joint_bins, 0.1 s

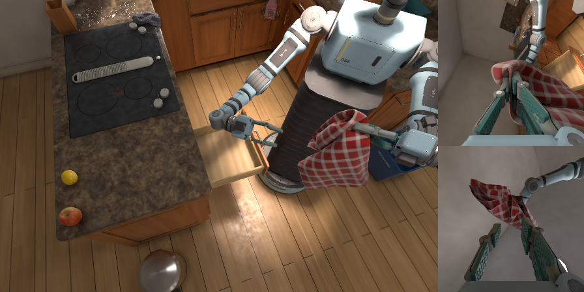R joints 44 22 48 122 -101 -53, 489 -167 1246, 4 96 26, -87 -10 48, 40. L joints 74 5 65 92 -108 68, 472 28 1426, -14 -96 -24, -31 27 -91, 3. Torso joints 503. Camera 923 -159 1970, -39 -20 -90, -45 89 0

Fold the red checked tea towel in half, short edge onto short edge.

128 128 128 128 128 128 85 128 128 128 128 128 128 0 128
